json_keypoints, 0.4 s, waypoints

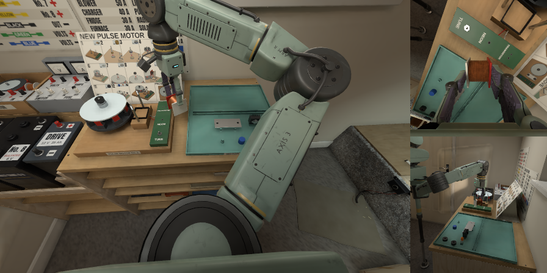R 665 75 156, -1 0 -100, 86 51 -1, 49. Base. Head -3 52. Camera 232 -4 468, 62 -4 -78, -6 -100 0
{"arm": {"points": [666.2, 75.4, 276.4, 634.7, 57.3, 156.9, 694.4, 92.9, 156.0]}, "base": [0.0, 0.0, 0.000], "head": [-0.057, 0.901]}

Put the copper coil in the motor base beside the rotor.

{"arm": {"points": [676.2, 171.8, 327.0, 664.9, 145.1, 207.0, 685.1, 199.4, 207.0]}, "base": [-0.1, -0.2, 0.000], "head": [-0.055, 0.899]}
